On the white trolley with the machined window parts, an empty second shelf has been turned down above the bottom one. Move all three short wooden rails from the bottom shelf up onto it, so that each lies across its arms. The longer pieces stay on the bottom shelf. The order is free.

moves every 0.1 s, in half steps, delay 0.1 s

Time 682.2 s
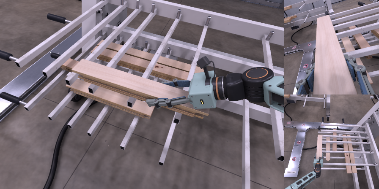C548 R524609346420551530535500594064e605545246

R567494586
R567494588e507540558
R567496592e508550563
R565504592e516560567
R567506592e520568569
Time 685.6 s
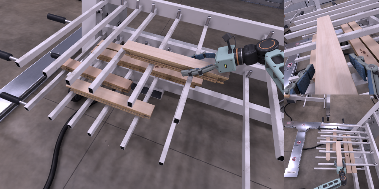C548 R561618396422554533538500592094e613588286

R502432458498518494500
R503426444496524494500
R502430432494528492500
R498440424495532490500
R497448418495534490500
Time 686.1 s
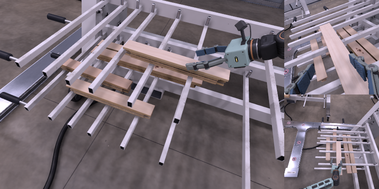C548 R561601383433558546556500583094e610560267

R497462414492534492500
R491480403492532492500
R490498397494528494500
R490520399496520498500
R491542407498512500500
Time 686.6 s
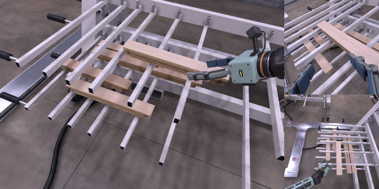C548 R559596354453563562579499561094e605538226

R491564417
R490576423502500502500
R492582433504496504500
R491582441504494504500
R486582459504492504500
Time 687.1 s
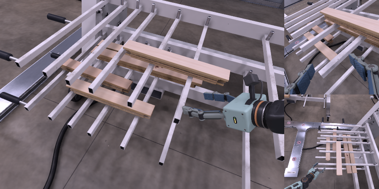C548 R556616334451560564579500561094e609535213

R483580473506492504500
R481584489508490506500
R476586503511488511500
R473590524513486513500
R472584542515486513500e455546624
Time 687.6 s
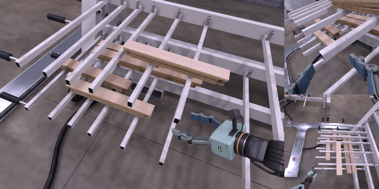C548 R550639333440550563573500569094e604539231

R469582554513484513500
R464580562513480515500
R466572572513476517500
R466564576513474517500
R469558580511472517500
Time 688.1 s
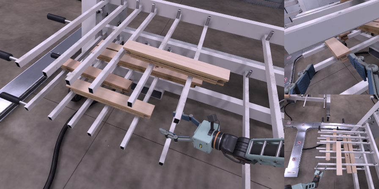C548 R542658349425535556560500580094e597556260

R471556587511472517500
R477550583509474517500
R480540569507476514500e506614564
R487524545504484508500
R493510520
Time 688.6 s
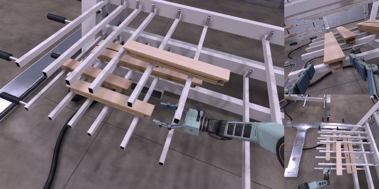C548 R535672370409519537537500593094e599592287

R500498506
R500498502502502500500
R500500500
hold
hold
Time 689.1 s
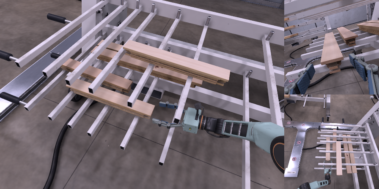C548 R535672370409519537538500593094e599593288

R477506513
R453512523
R437518524
R437516522
R447514519
